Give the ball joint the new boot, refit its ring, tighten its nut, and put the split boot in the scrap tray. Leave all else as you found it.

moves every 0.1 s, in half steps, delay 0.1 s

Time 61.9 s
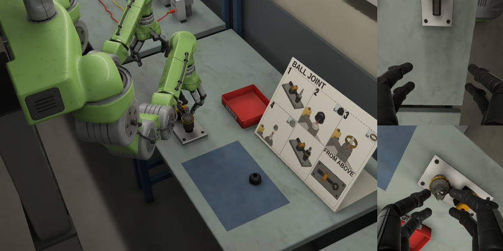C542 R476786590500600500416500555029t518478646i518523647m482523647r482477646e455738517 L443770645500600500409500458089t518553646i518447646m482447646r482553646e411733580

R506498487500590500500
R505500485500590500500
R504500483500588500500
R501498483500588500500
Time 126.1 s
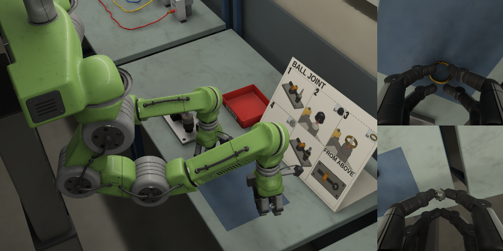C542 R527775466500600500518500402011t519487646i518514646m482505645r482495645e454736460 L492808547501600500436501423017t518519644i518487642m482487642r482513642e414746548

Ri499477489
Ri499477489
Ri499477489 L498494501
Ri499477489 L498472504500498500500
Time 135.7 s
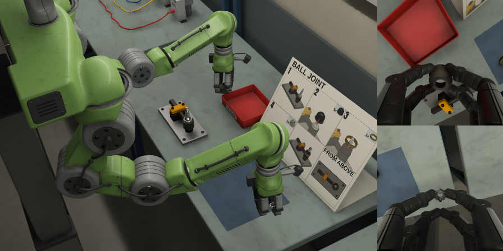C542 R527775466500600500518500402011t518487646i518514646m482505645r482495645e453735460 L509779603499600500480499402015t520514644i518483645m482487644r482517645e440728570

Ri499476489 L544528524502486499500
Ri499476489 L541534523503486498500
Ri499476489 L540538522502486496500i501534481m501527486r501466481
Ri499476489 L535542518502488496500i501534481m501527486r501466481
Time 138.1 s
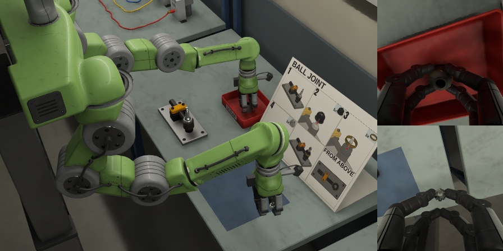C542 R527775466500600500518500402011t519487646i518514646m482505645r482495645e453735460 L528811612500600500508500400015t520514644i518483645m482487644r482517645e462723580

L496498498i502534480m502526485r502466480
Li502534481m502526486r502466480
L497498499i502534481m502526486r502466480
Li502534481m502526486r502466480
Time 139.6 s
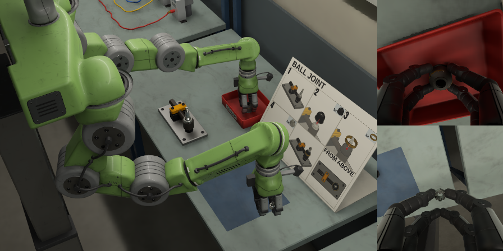C542 R527775466500600500518500402011t519487646i518514646m482505645r482495645e453735460 L528811612499600500508500400024t520519645i518479645m482482645r482521646e462723580

Lt499508502i500493501m500490502r500506501
Lt499503501i500494501m500496501r500504501
L496496498r500504500
L496490498i500496500
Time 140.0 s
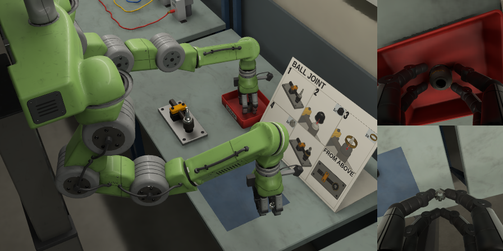C542 R527775466500600500518500402011t519487646i518514646m482505645r482495645e453735460 L528811612500600500508500400042t519529647i518471647m482471647r482528647e462723580

L494482499i500499500r500501500
L494474499i500501500
L494468499
L496464498
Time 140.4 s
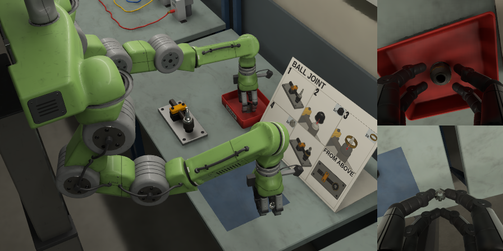C542 R527775466500600500518500402011t519487646i518514646m482505645r482495645e453735460 L528807612500600500508500400043t518529647i518470647m482470647r482530647e461724580

L496462498
L496464498
L497474499
hold
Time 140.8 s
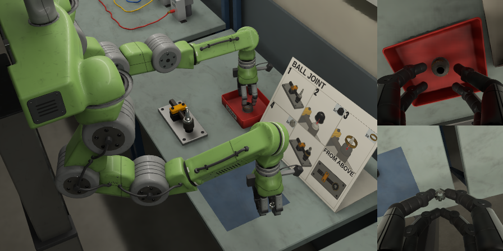C542 R527775466500600500518500402011t519487646i518514646m482505645r482495645e453735460 L528799612500600500508500400042t518529647i518471647m482470647r482529647e459722579

L497496499
hold
hold
L492486495500502500500
L487470491500506500500
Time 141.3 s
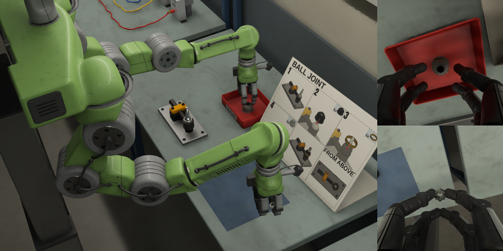C542 R527775466500600500518500402011t519487646i518514646m482505645r482495645e453735460 L528799612500600500508500400042t518529647i518471647m482470647r482529647e459722579

L480460487500510500500
L472460478500512500500
L467464467500512500500
L463466457500514500500t500501500
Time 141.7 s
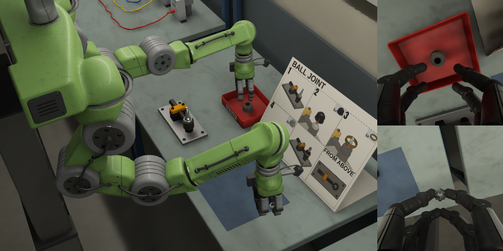C542 R527775466500600500518500402011t519487646i518514646m482505645r482495645e453735460 L523791609500600501501501400042t518529647i518471647m482470647r482529647e452724574

L463470446498514501500
L464474437498516501500e466516465
L469480430499516503500
L475486424499518503500i500499500m500499500r500501500
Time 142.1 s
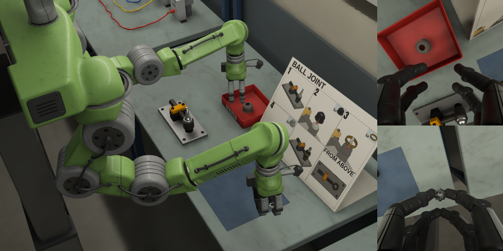C542 R527775466500600500518500402011t519487646i518514646m482505645r482495645e453735460 L517786599501600501492501400043t518530647i518471647m482470647r482529647e445727569

L480490418498518501500
L485492414498518501500
L492496413498518501500
L496496412499520503500t500501500
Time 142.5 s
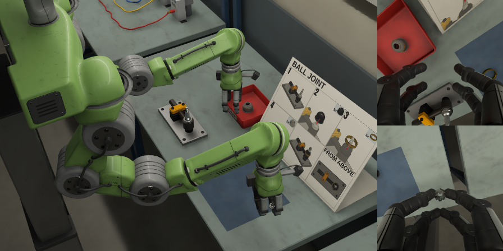C542 R527775466500600500518500402011t519487646i518514646m482505645r482495645e453735460 L513783580501600501478501403044t518530647i518470647m482470647r482530647e437729559

L502500411499520503500
L508502412498518501500
L512506411497518499500e508506471
Re503500501 L514508415497518499500e513508472
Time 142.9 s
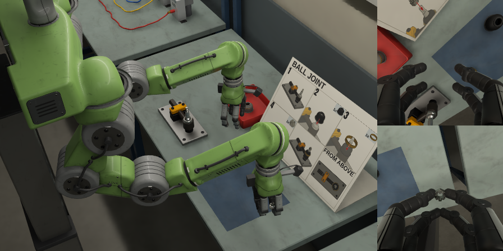C542 R527775466500600500518500402011t519487646i518514646m482505645r482495645e453735460 L514783562500600501464501407045t518531647i518470647m482470647r482530647e437729552

L517514415498518501500
L519518419500518500500
L522520424499518498500
L526522429499516498500
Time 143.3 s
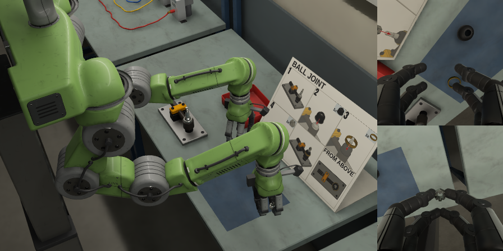C542 R527775466500600500518500402011t519487646i518514646m482505645r482495645e453735460 L517786546500600501454501411045t518531647i518470647m482470647r482530647e440730547

L526524436499516498500
L527526442499514498500
L524532452499514498500
L517536460499514498500
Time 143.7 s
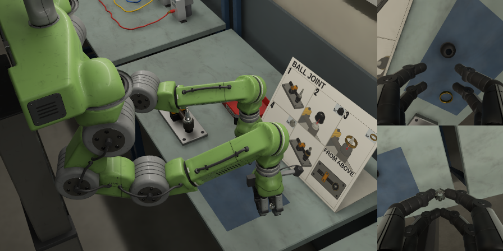C542 R527775466500600500518500402011t519487646i518514646m482505645r482495645e453735460 L523792532500600501444500417045t518531647i518470647m482470647r482530647e446730542

L509538473499512498500
L505536485499510498500
L501526494
hold
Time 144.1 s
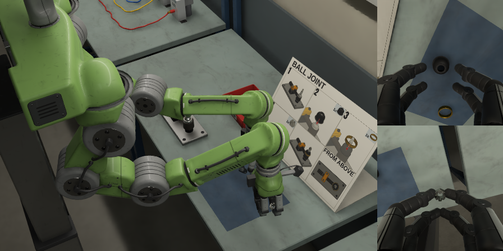C542 R527775466500600500518500402011t519487646i518514646m482505645r482495645e453735460 L526800525500600500437500423045t518531647i518470647m482470647r482530647e450731539

hold
hold
hold
hold
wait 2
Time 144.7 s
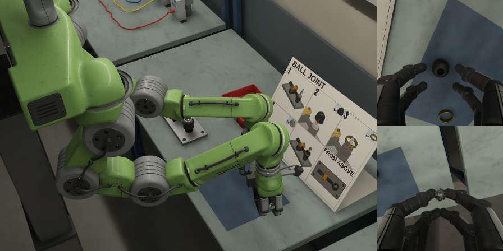C542 R527775466500600500518500402011t519487646i518514646m482505645r482495645e453735460 L526801525500600500436500423045t518531647i518470647m482470647r482530647e450732539

hold
L497504502t500499500
L498508504t500498500i500501500m500501500r500499500
L497512502t500495499i500508498m500508498r500493498
L496512500t500498500i500502500m500502500r500498500
L496516500t500493499i500510498m500510498r500490498
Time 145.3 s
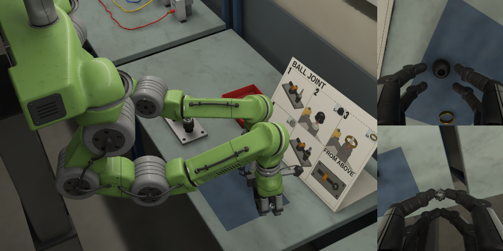C542 R527775466500600500518500402011t519487646i518514646m482505645r482495645e453735460 L526803525500600500436500423041t518529646i518472646m482471647r482529646e450733539

L497516502t500501501i500499501m500499501r500501501
L497518502t500501501
L497518502m500496501
L496518500
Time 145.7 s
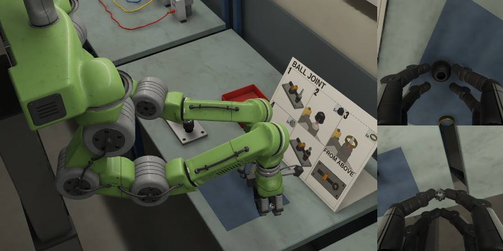C542 R527775466500600500518500402011t519487646i518514646m482505645r482495645e453735460 L526807525500600500436500423037t518527647i518474647m482474647r482526646e450734539

L496516500
L496514500
L496510500
L498504501
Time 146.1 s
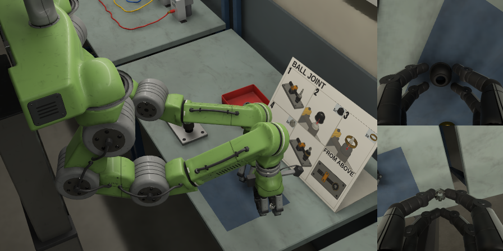C542 R527775466500600500518500402011t519487646i518514646m482505645r482495645e453735460 L526810525500600500436500423038t518527647i518474647m482473647r482527647e450735539

hold
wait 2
Lt500498499i500502499m500502499r500498499
L497500499t500491497i500512497m500512497r500489497
Lt500497500i500502500m500502500r500498500
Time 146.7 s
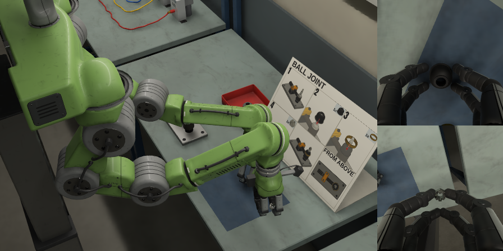C542 R527775466500600500518500402011t519487646i518514646m482505645r482495645e453735460 L526811525500600500436500423035t518526647i518475646m482474646r482526646e450736539

Lt500494498i500508498m500509498r500492498
Lt500502501i500496501m500497501r500503501
Lt500497501i500503501m500503501r500498501
Lr500499502
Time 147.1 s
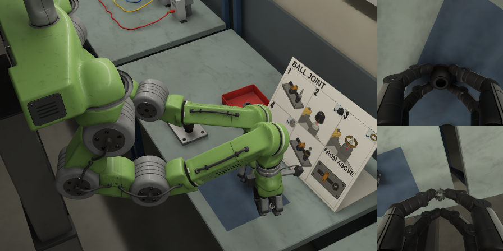C542 R527775466500600500518500402011t519487646i518514646m482505645r482495645e453735460 L526811525500600500436500423026t518522646i518479646m482480646r482521646e450736539

Lt500496501m500503501
Lt500495500i500504500m500505500r500496500
Lt500494500i500505500m500505500r500495500
Lt500499500i500501500m500501500r500495500
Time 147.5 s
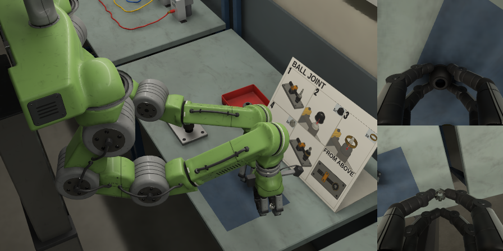C542 R527775466500600500518500402011t519487646i518514646m482505645r482495645e453735460 L526811525500600500436500423019t518517647i518483647m482483647r482518647e450736539

Lt500494497i500508497m500509497r500492497
Lt500484492i500522490m500523489r500478490
Lt500475487i500534481m500536480r500467481
Lt500474486i500537477m500538477r500464478
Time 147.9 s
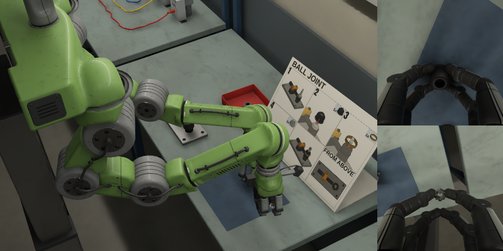C542 R527775466500600500518500402011t519487646i518514646m482505645r482495645e453735460 L526811525500600500436500423015t519514646i518483647m482484647r482516646e450735539

Li500537478
hold
Lm500536478r500464479
hold
Rt499515493i501476488
Ri501476488
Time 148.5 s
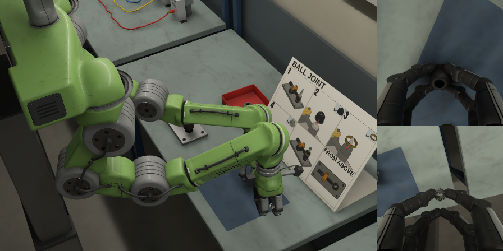C542 R527775466500600500518500402011t519487646i518514646m482505645r482495645e453735460 L526811525500600500436500423014t520513645i518483647m482485647r482516646e450735539

Ri501476488
Ri501476488 L497492502e503484501
L497478502e498480501
L495464503e495486503
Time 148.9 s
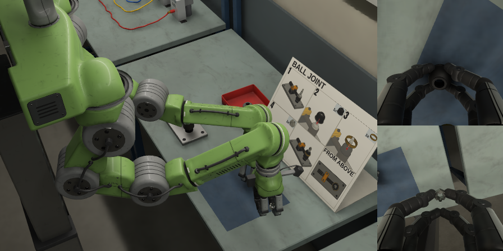C542 R527775466500600500518500402011t518487646i518514646m482505645r482495645e453734460 L526810525500600500436500423014t520513645i518483647m482485647r482516646e450733539

L489460505500498500500
L488456510t498477488r500468481
L484454515500496500500
L478454521
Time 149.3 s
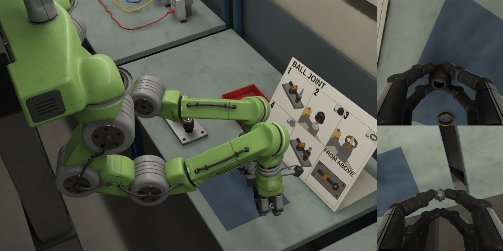C542 R527775466500600500518500402011t518487646i518514646m482505645r482495645e453735460 L524803526501600500437501423013t521512645i518484646m482486646r482513645e448732539

L474456526
L471458533499498503500
L467460538499496503500
L465462542500496500500
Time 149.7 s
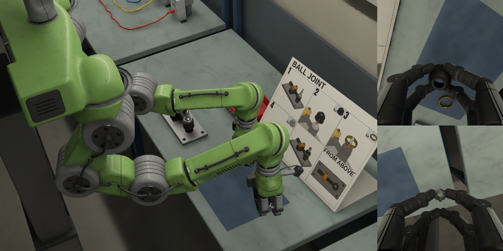C542 R527775466500600500518500402011t518487646i518514646m482505645r482495645e453735460 L519793532501600500439500421013t521512645i518484646m482486646r482512645e441731543

L463464543500496500500r500470483
L461468546501496502500
L456470547
L454472551501496502500
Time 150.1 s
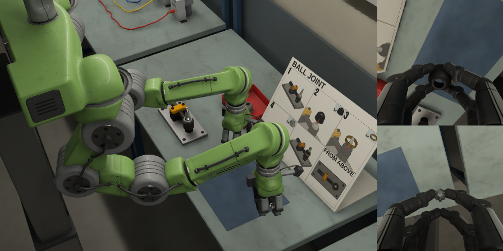C542 R527775466500600500518500402011t518487646i518514646m482505645r482495645e453735460 L512786542501600500441501419013t521512645i518484646m482486646r482512645e433730547

L454474551
L454476551499496503500e468504516
Re503500501 L453476552499496503500e469512515
L454478554501496502500
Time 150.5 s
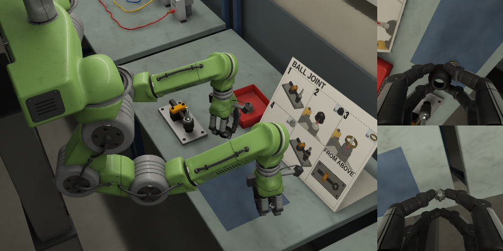C542 R527775466500600500518500402011t518487646i518514646m482505645r482495645e453735460 L502780552501600500443500418013t521512645i518484646m482486646r482512645e425731550

L454480554501496502500
L451484553
L451486550500496500500
L452490547
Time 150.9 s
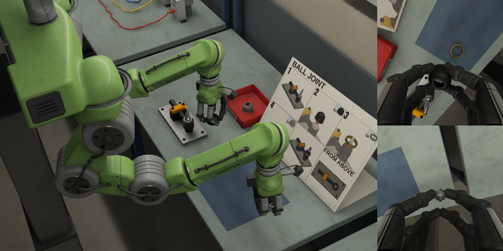C542 R527775466500600500518500402011t518487646i518514646m482505645r482495645e453735460 L494777562501600500445500417013t521512645i518484646m482486646r482512645e419730551

L455492545501496502500
L458494546r501471484
L461496546501498502500
L462498544501498502500
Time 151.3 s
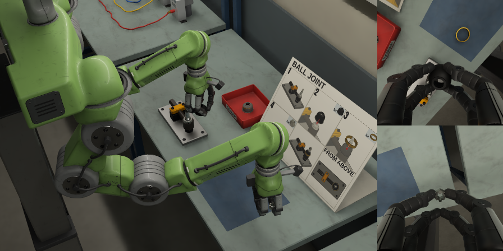C542 R527775466500600500518500402011t518487646i518514646m482505645r482495645e453735460 L485775572501600500447501415013t521512645i518484646m482486646r482512645e412731553

L462500541501496502500
L464504537
L467508533500498500500
Rt501515493i499476489 L471514526500498500500
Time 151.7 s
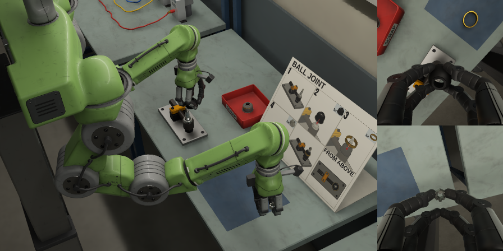C542 R527775466500600500518500402011t518487646i518514646m482505645r482495645e453735460 L478775581501600500449500414013t521512645i518484646m482486646r482512645e408732553

Ri499476489 L481520519
Ri499476488 L490520511
Ri499476488 Lt496477488i501537477m501535477r501471484
Ri499476488
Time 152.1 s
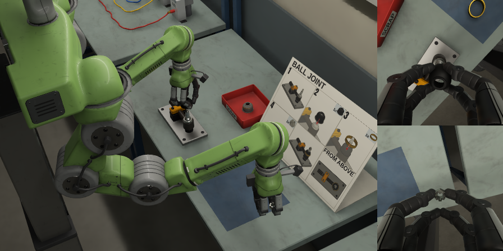C542 R527775466500600500518500402011t519487646i518514646m482505645r482495645e453735460 L474779586501600500449500414013t521512645i518484646m482486646r482512645e406734553

Ri499476488 L497498499500498500500i501537477m501535477r501472484
Ri499476488 Li501537477m501535477r501472485
Ri499476488
Ri499476488 L497502499502500499500i501537477m501535477r501473485
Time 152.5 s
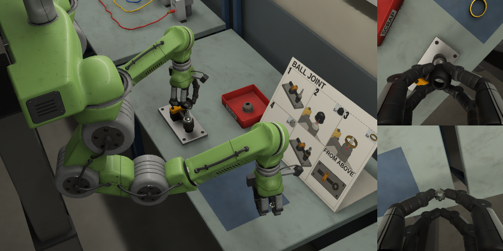C542 R527775466500600500518500402011t519487646i518514646m482505645r482495645e453735460 L474779586500600500450500413013t521512645i518483646m482486646r482512644e406734553

Ri499476488 L497504499503500498500i501538477m501535478r501473486
Ri499476488 L497508499505500497500i501538477m501535478r501473486
Ri499476488 L497510499506500498500i501538477m501535477r501473486
Ri499476488e500498500 L496512500506500498500i501538477m501535477r501473486e492522495
